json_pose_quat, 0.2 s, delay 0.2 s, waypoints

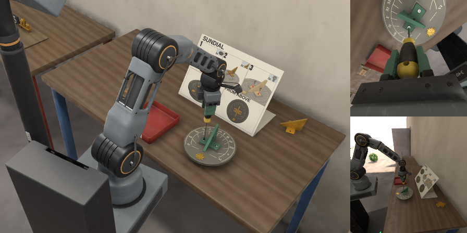R 486 -105 1055, 0 -1 -100, -78 -62 1, 31. Base. Camera -531 -476 1982, 66 33 -67, 47 -88 3
{"arm": {"position": [0.486, -0.105, 1.055], "rotation": [0.004, 0.901, -0.433, 0.002], "gripper": 0.031}, "base": [0.000, 0.000, 0.000]}

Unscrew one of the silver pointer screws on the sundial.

{"arm": {"position": [0.486, -0.100, 1.052], "rotation": [-0.001, 0.999, 0.033, -0.001], "gripper": 0.001}, "base": [0.000, 0.000, 0.001]}
